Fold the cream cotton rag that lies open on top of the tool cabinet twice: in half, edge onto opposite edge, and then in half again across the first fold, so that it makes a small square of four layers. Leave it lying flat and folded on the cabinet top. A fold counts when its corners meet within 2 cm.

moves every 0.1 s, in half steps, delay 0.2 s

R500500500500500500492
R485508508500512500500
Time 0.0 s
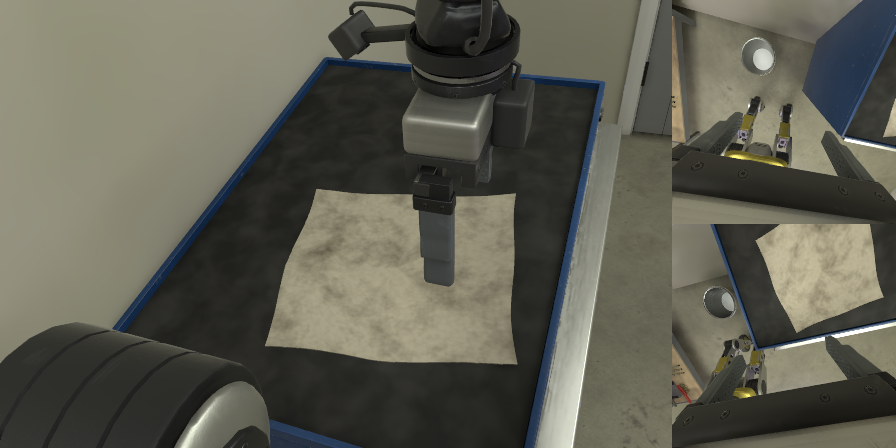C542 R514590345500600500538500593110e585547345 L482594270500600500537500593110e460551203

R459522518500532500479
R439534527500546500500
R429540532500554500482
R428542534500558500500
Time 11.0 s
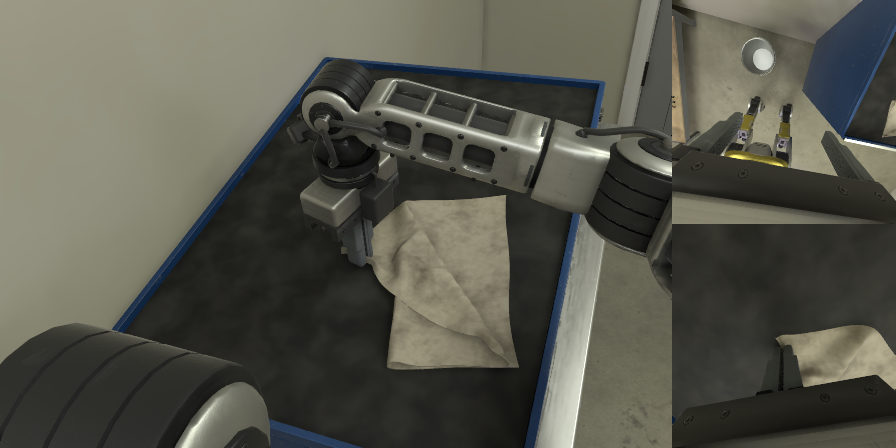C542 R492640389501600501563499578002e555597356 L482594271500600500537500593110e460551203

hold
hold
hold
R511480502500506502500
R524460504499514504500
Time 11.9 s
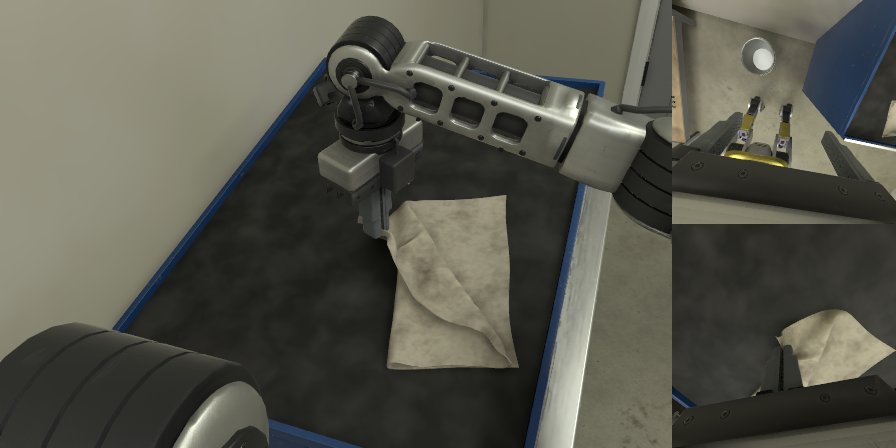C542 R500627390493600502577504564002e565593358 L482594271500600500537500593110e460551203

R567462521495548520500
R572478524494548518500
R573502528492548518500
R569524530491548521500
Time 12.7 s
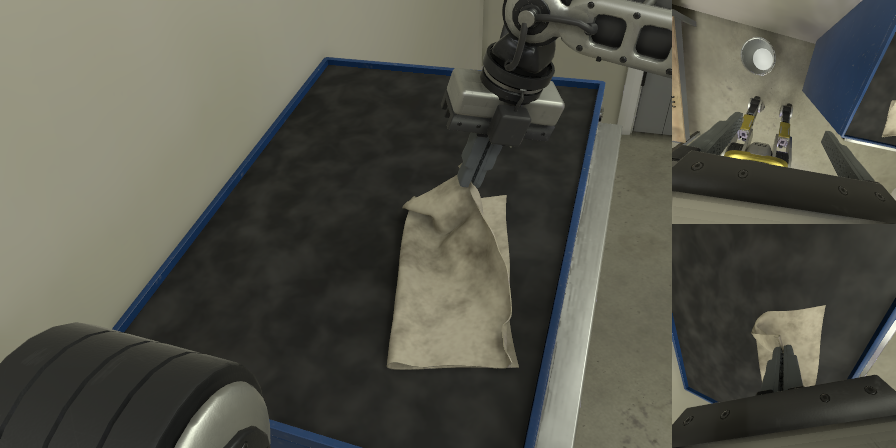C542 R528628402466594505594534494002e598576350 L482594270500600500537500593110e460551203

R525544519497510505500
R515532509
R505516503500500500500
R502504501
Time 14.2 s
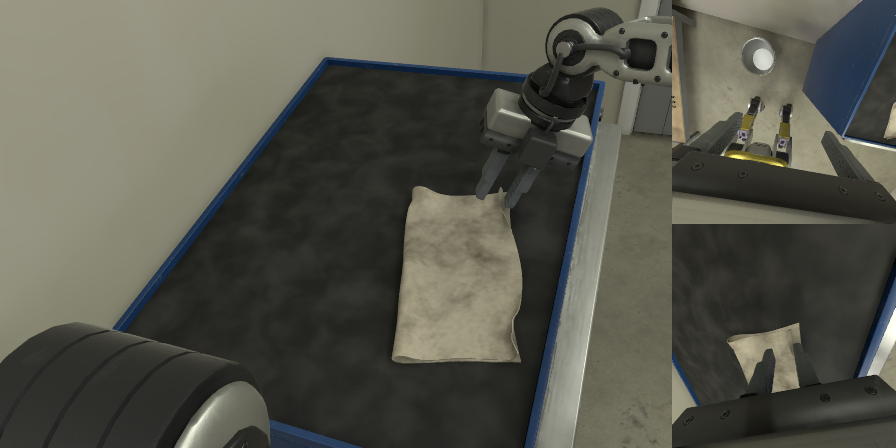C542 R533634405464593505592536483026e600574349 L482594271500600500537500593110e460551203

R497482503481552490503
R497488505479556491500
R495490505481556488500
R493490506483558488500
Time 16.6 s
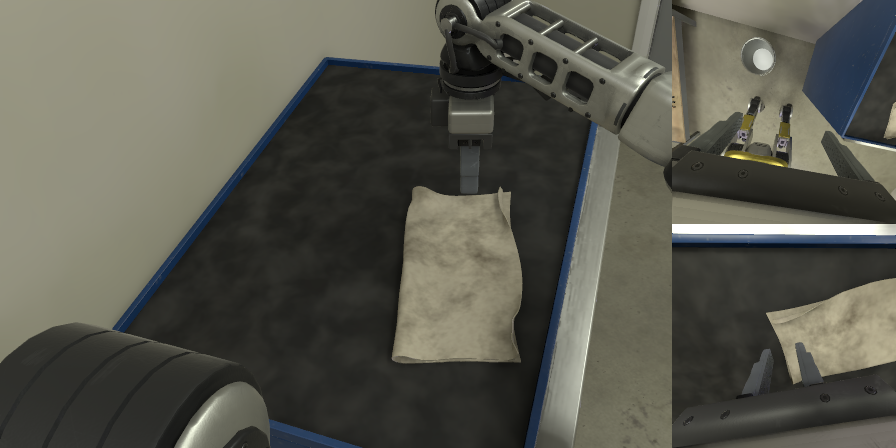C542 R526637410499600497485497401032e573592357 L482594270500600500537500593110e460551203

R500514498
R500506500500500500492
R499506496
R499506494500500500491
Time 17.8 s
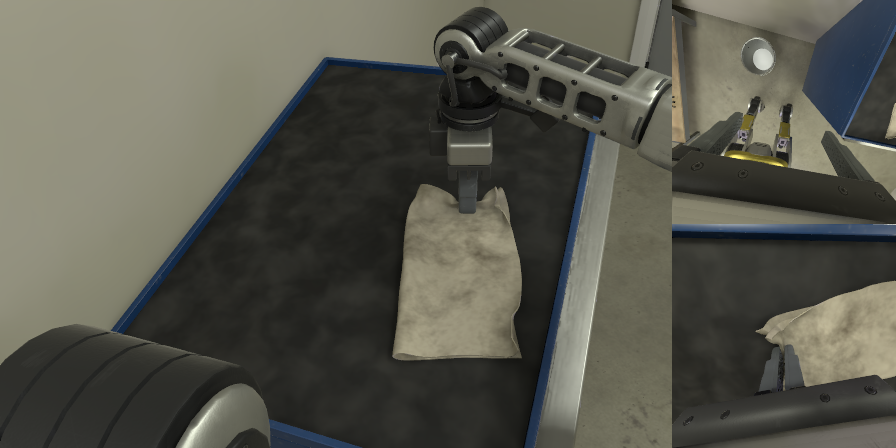C542 R525640406499600498485498401005e577592357 L482594270500600500537500593110e460551203

R499490494
R501484494
R501488496
hold
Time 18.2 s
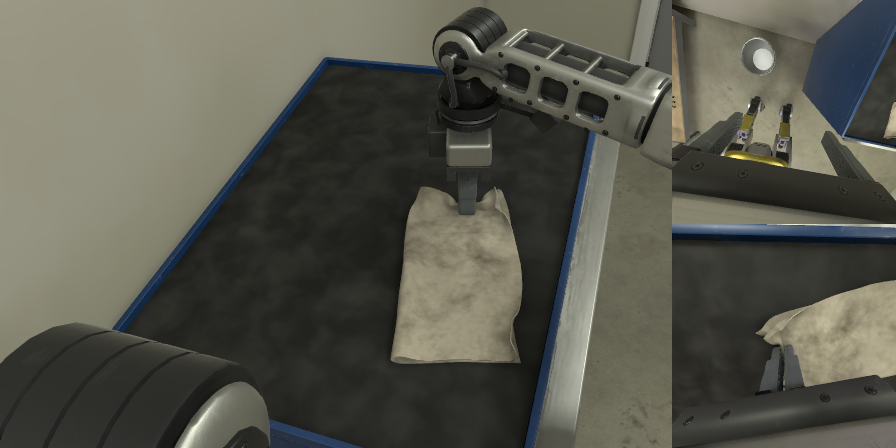C542 R525639405499600498485498401004e577591357 L482594270500600500537500593110e460551203

hold
hold
R497476488502500500500
R496450476504500499500
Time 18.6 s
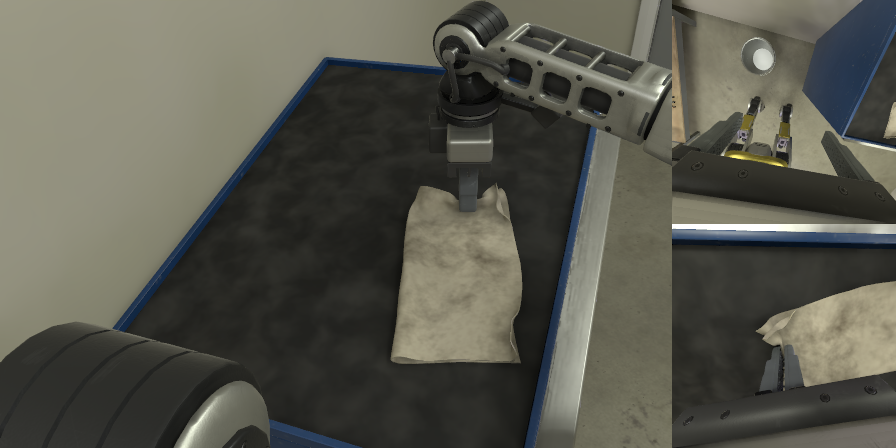C542 R525638405499600498485497401004e577591357 L482594271500600500537500593110e460551203

R495430464508500498500
R492424452512500497500
R492428440512500497500
R491438430512500497500
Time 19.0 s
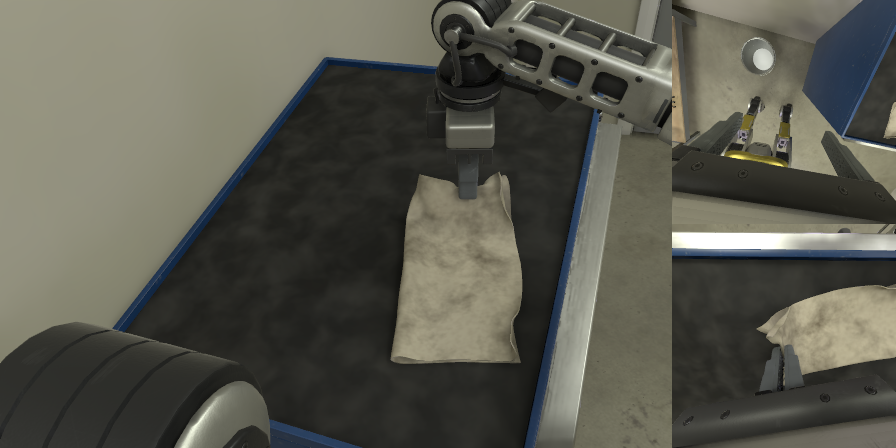C542 R524624397500600504485504401004e582587356 L482594271500600500537500593110e460551203

R488458418512500499500
R489482412512500499500
R488508410512500497500
R487532413512500497500
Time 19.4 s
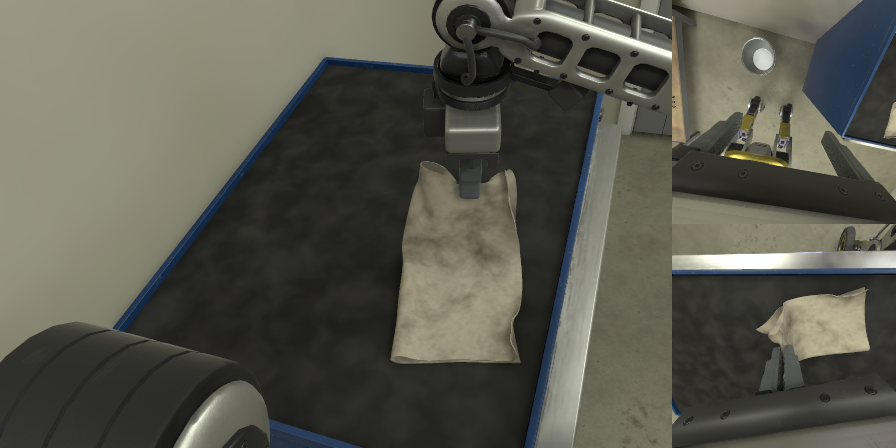C542 R522615381501599514486514402004e587583355 L482594270500600500537500593110e460551203

R486552419512500497500
R489564429510500498500
R493566444506500499500
R494562458504500499500
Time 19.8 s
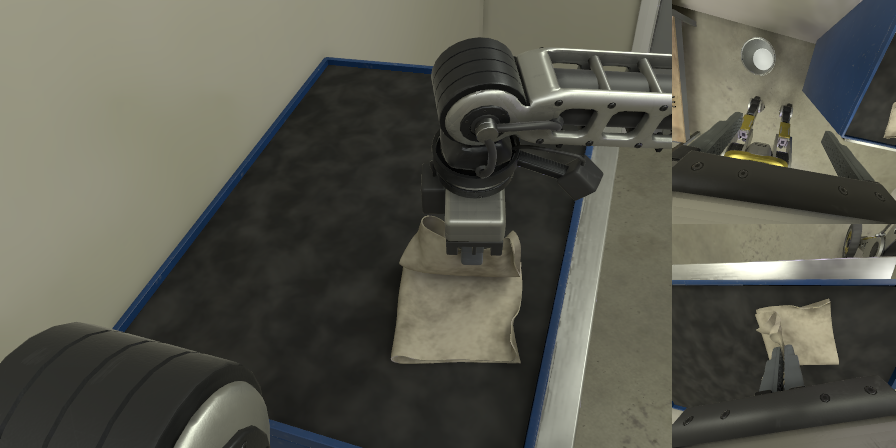C542 R520624363503597523486523404004e589583354 L482594270500600500537500593110e460551203

R496548474
R499532486
R501518494
R500506498
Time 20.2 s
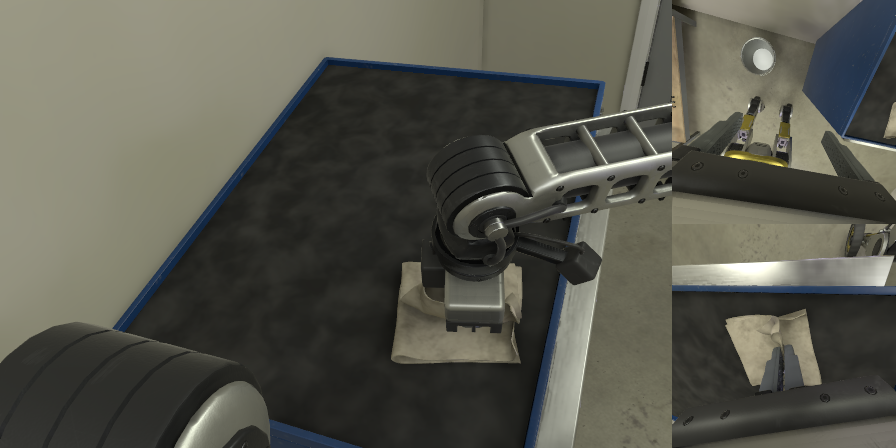C542 R519635357504597525486525404004e588584354 L482594270500600500537500593110e460551203

hold
hold
hold
R499500494
R498500490
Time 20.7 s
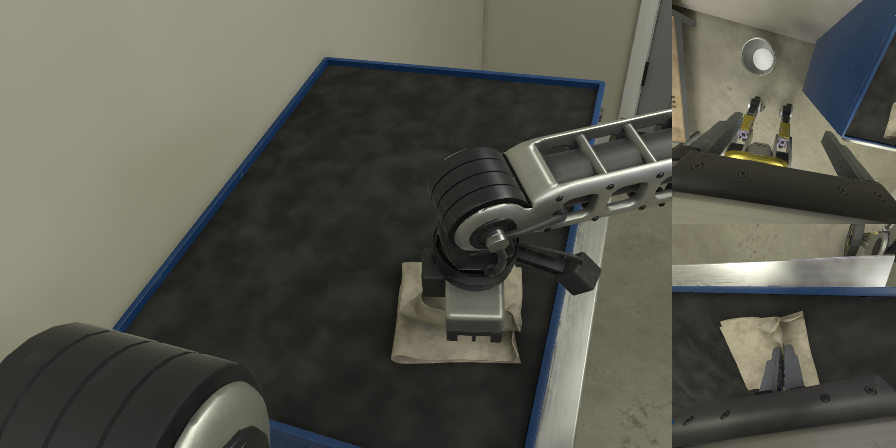C542 R519636357504597524486525404004e588584354 L482594270500600500537500593110e460551203

R498500492
R501498498500500500510
hold
R500496500500500500512
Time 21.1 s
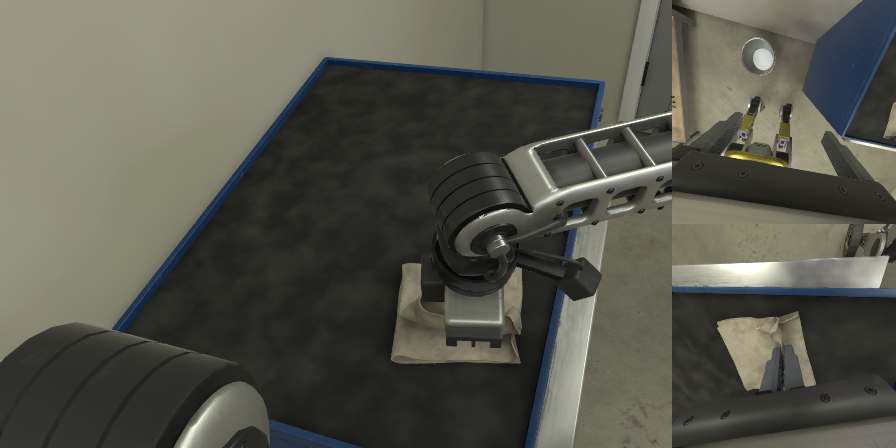C542 R519636355504597524486525404014e588584355 L482594270500600500537500593110e460551203

R500494500
R500490500498500500500
R505472497484500504500
R513458493470500505500
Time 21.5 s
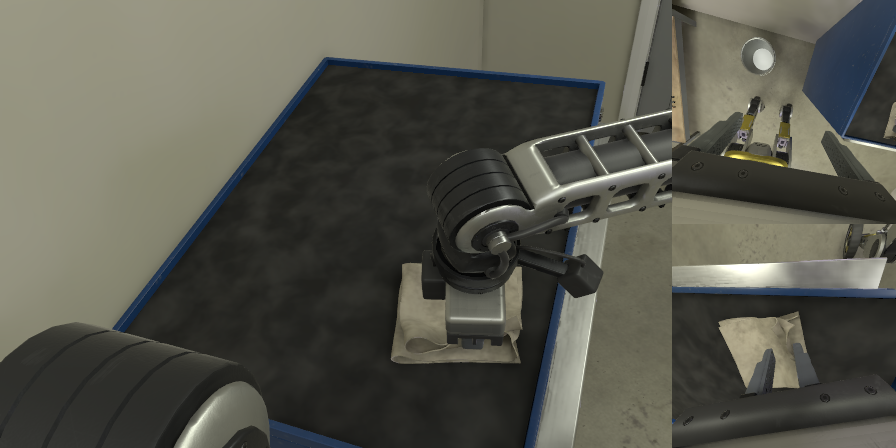C542 R519634355504597524486524404026e588584354 L482594270500600500537500593110e460551203

R523466492466500506500
R525482494472500505500
R518494498484500502500
hold
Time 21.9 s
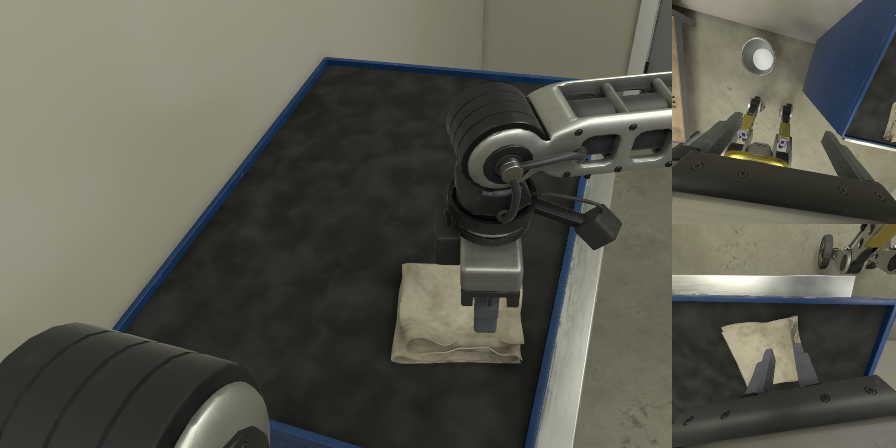C542 R523628354500600502486501401026e595578352 L482594270500600500537500593110e460551203

R500500500498500500500
hold
hold
R514516499500500500474e515494492
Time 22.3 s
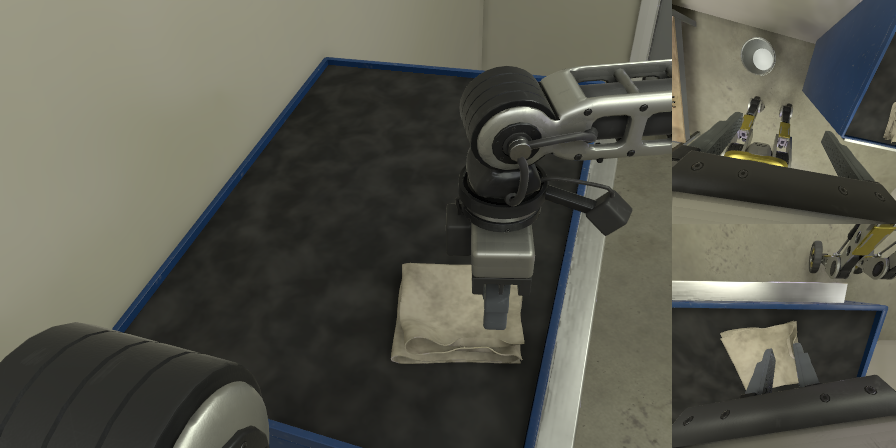C542 R524627354500600500486500401026e596577351 L482594270500600500537500593110e460551203

R528532495
R523540492
R507542488
R497536488
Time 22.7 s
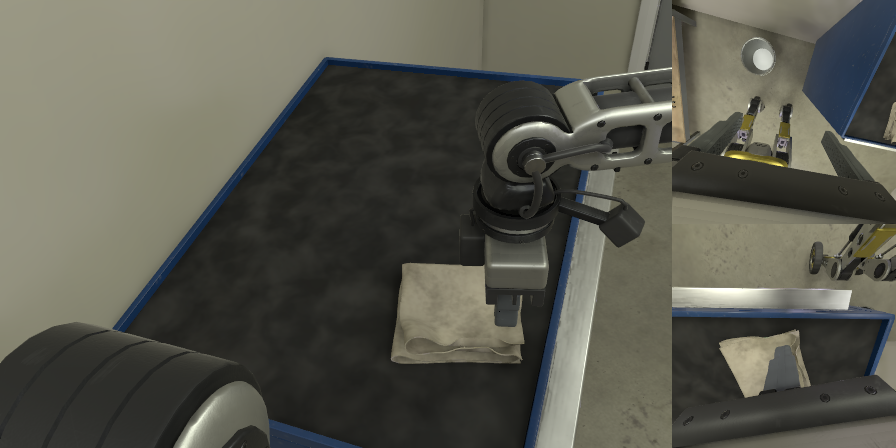C542 R528633353500600500486500401000e600574349 L482594270500600500537500593110e460551203

R498528490
R499516494
R500502498
R495478503
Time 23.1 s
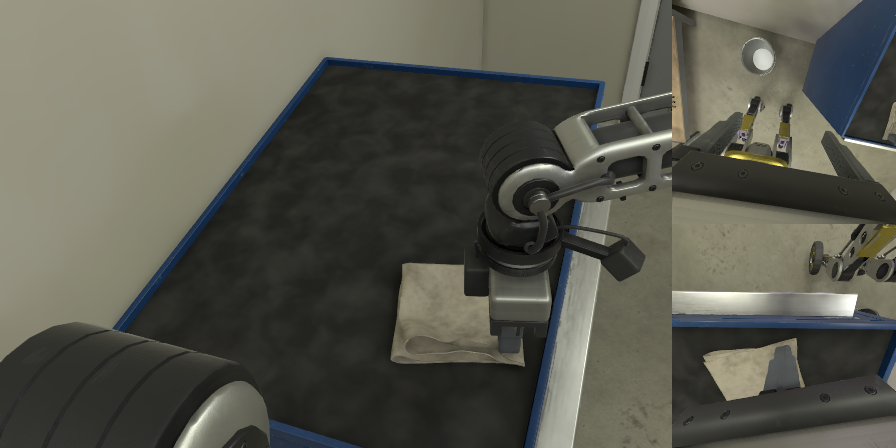C542 R527639351500600500486500401000e599575349 L482594270500600500537500593110e460551203

R486460510
R463460517
R445476520
R453508511
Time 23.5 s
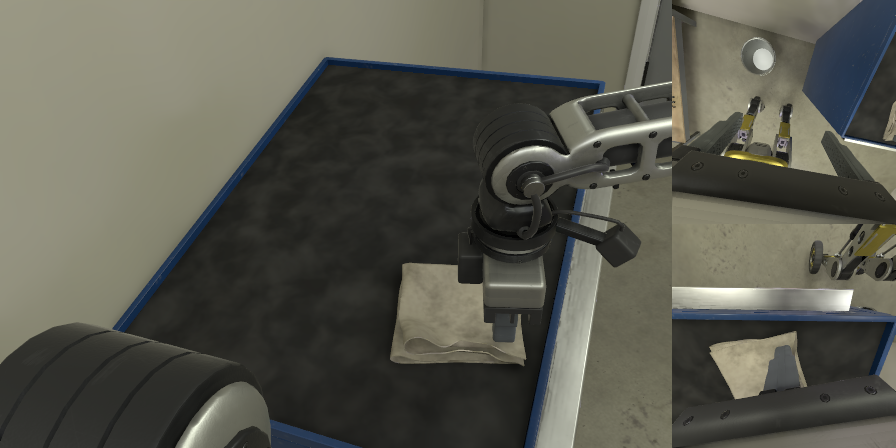C542 R522632354499600500486500401000e596577351 L482594270500600500537500593110e460551203

R475534498
R491538490
R496530491
R499516494
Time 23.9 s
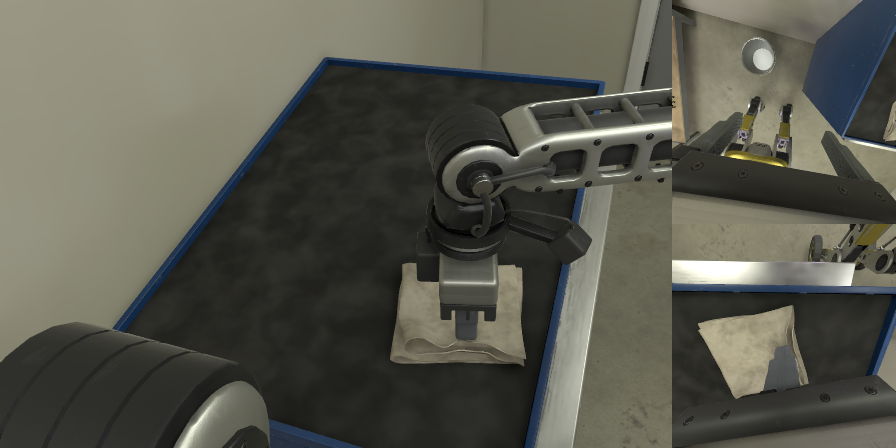C542 R517637353500600500486500401000e589583354 L482594270500600500537500593110e460551203

R500504498
R495480503
R483460508
R461460516
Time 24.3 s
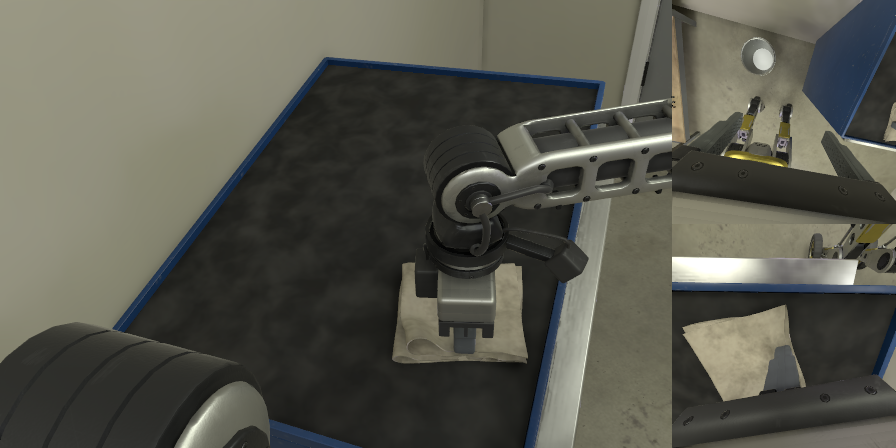C542 R516636353500600500486500401000e588584354 L482594271500600500537500593110e460551203

R445476520
R451506510
R472532496
R489540490
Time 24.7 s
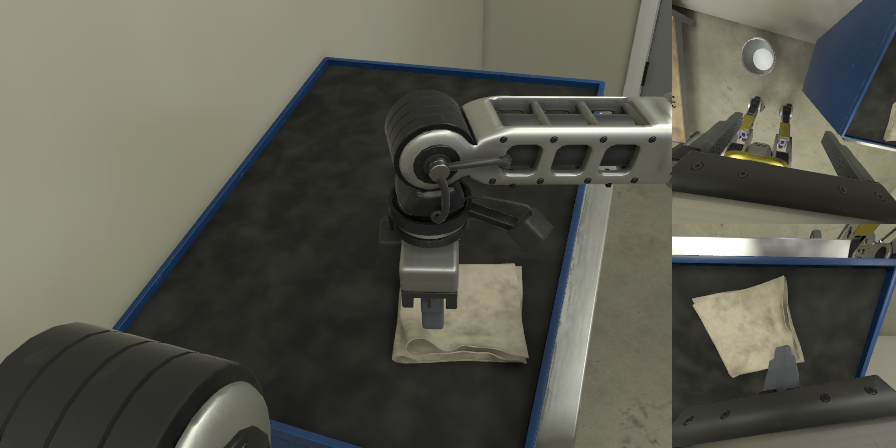C542 R506634355500600500486499401000e578591357 L482594271500600500537500593110e460551203

R496532491
R499516496
hold
R500500500
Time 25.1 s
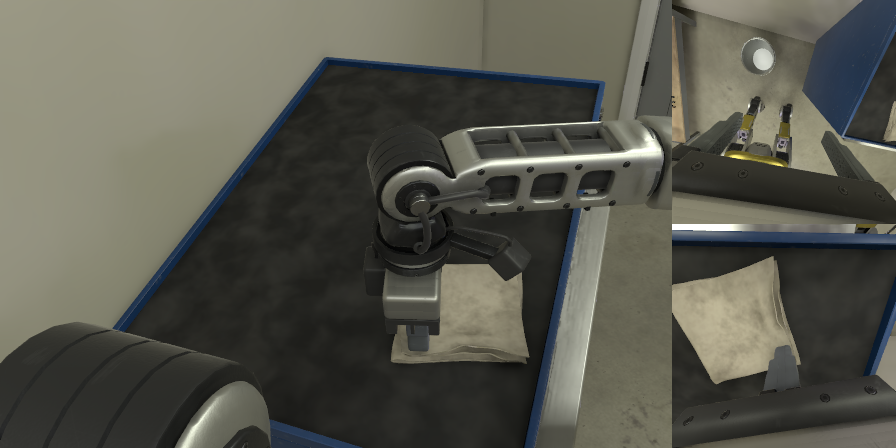C542 R505639354500600500486500401000e577593357 L482594271500600500537500593110e460551203

hold
hold
R502472500
R500442500500500500540
R500420500500500500540
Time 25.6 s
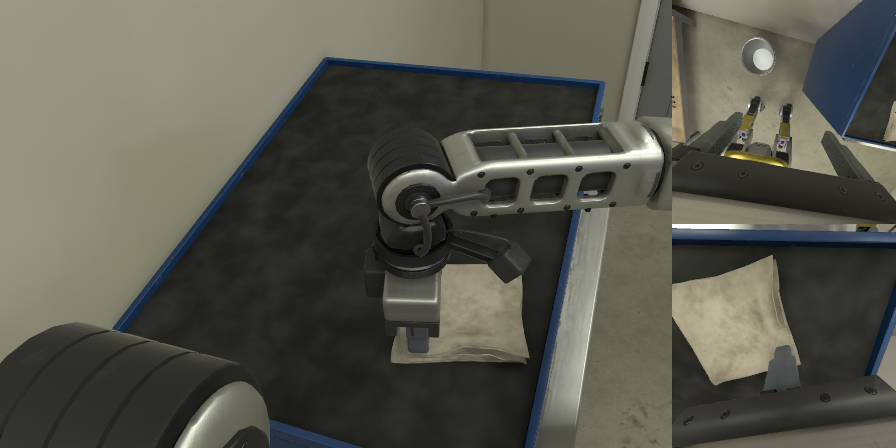C542 R505637354500600500486500401000e577592357 L482594271500600500537500593110e460551203

R500414500500500498540
R500414500500500500540
R500420500500500500540e479480505
R500438500500500500540e483468504
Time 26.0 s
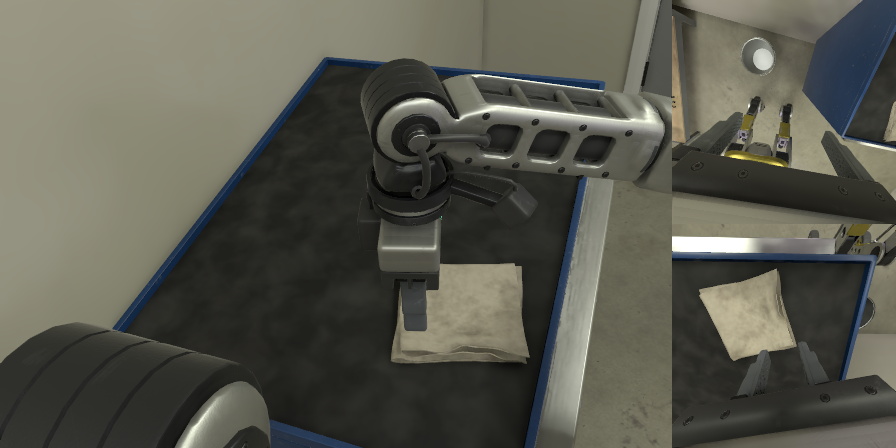C542 R505617354499600500486500401080e572591357 L482594271500600500537500593110e460551203

R500456500e493468504
R500478500e496482501
Re498492500
hold
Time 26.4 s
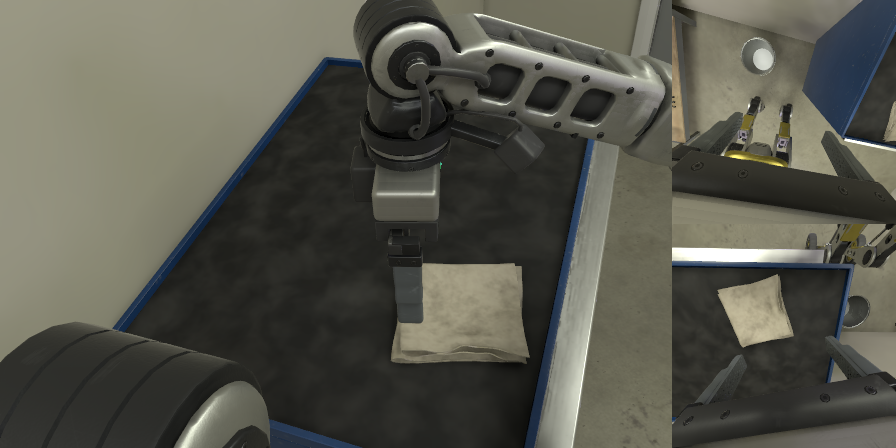C542 R505609354499600500486500401110e570586358 L482594270500600500537500593110e460551203

hold
hold
hold
hold
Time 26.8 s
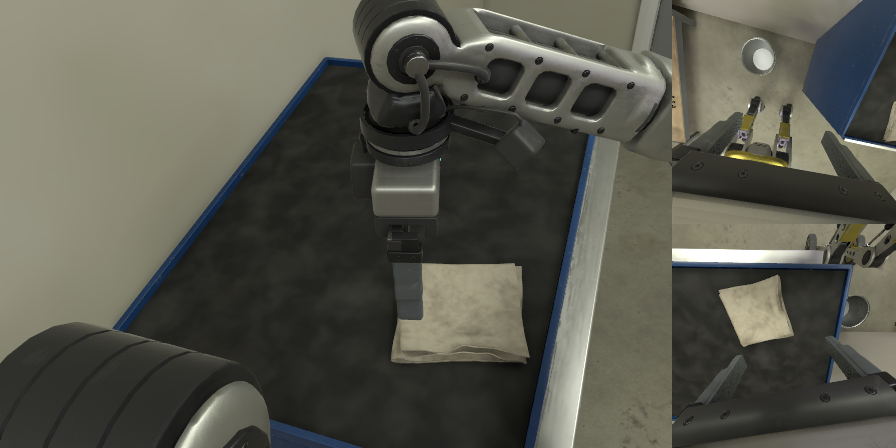C542 R505609354500600500486500401110e570585358 L482594270500600500537500593110e460551203

hold
hold
hold
hold
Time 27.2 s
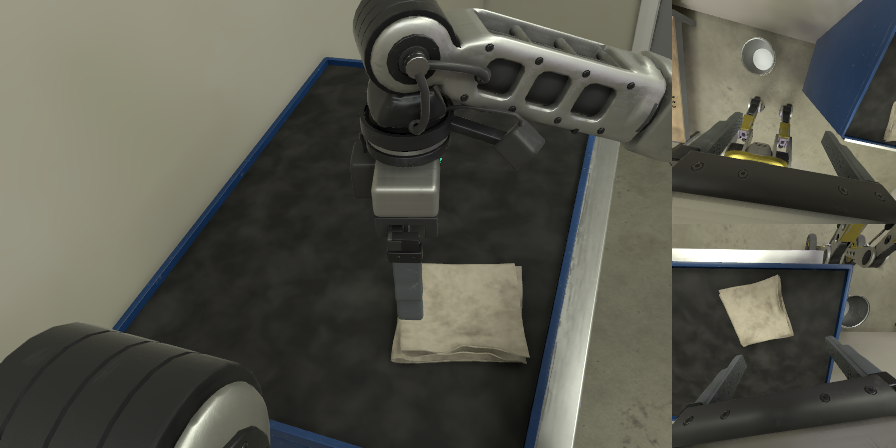C542 R505609354500600500486500401110e570585358 L482594270500600500537500593110e460551203

hold
hold
hold
hold
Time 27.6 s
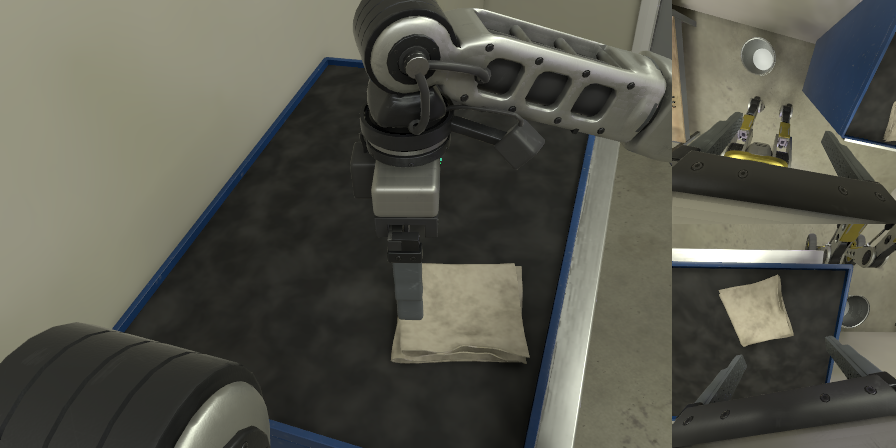C542 R505609354500600500486500401110e570585358 L482594270500600500537500593110e460551203

done
